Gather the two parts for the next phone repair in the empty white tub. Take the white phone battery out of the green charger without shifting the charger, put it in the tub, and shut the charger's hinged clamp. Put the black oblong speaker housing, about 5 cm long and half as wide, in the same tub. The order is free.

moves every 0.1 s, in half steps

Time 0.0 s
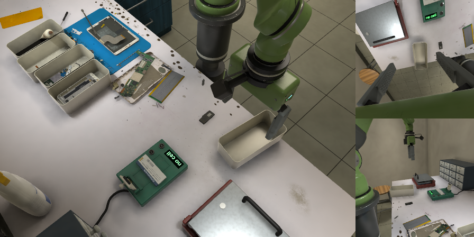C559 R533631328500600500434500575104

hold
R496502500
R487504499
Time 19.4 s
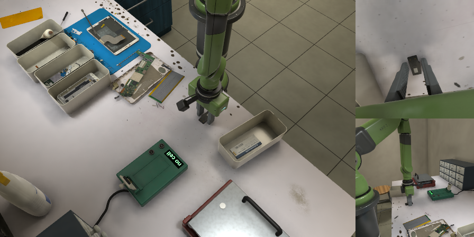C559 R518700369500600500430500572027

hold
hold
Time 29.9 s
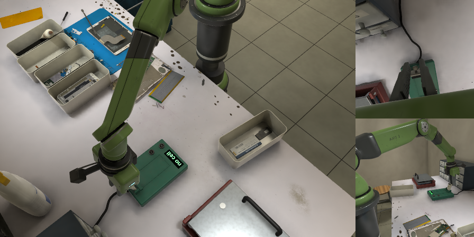C559 R461681308487598488434500575021

R503500502
R507500504
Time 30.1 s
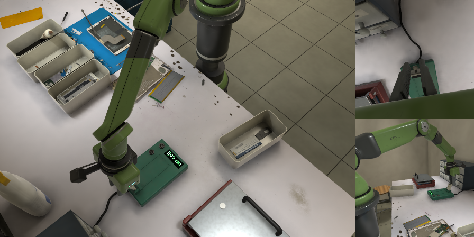C559 R461681308487598489434500575021

R510500506
R509500508
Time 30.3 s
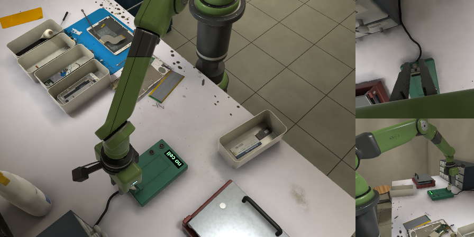C559 R462681309487598489434500575021

R507500507
R507502507
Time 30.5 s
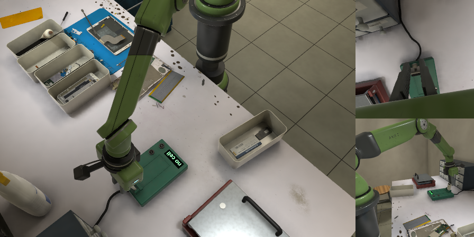C559 R463681309487598488434500575021

hold
hold
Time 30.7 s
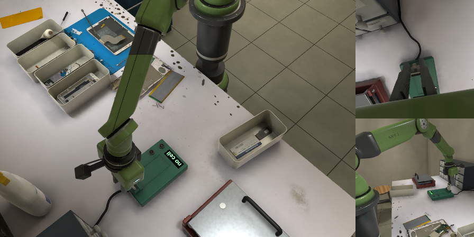C559 R463681310487598488434500575021

hold
R503500502
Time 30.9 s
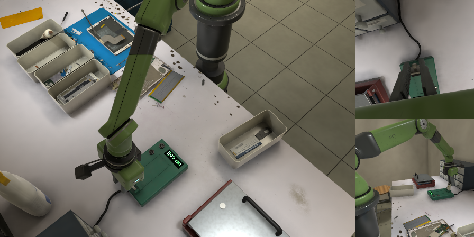C559 R463681310487598488434500575021

R505500503
R507498507
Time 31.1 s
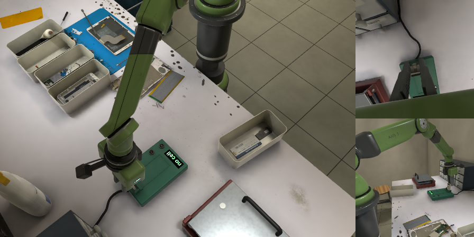C559 R463681310487598488434500575021

R511498509
R512500510
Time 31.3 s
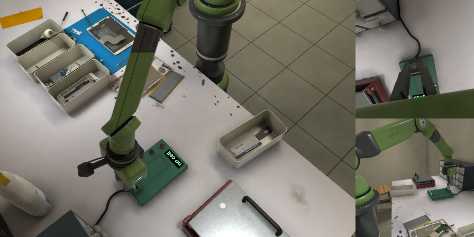C559 R465681311487598488434500575021

R512500510
R512502510
